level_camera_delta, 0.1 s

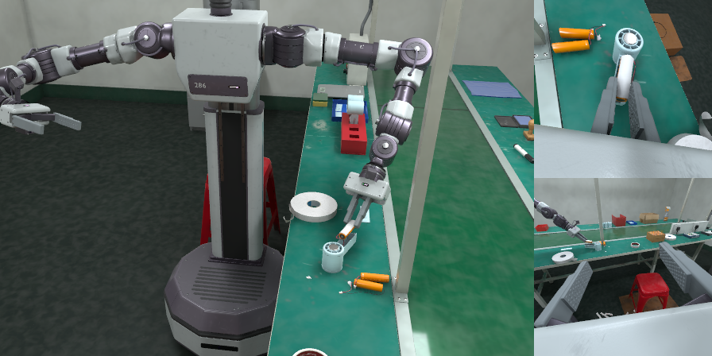R -505 491 1144, 88 7 -47, -44 -27 -86, 104. L 222 741 1090, -43 64 -64, -83 0 56, 18. Camera 1562, 0 48 88, 100 -1 0

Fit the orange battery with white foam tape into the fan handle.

R500501499 L495518494501500499483
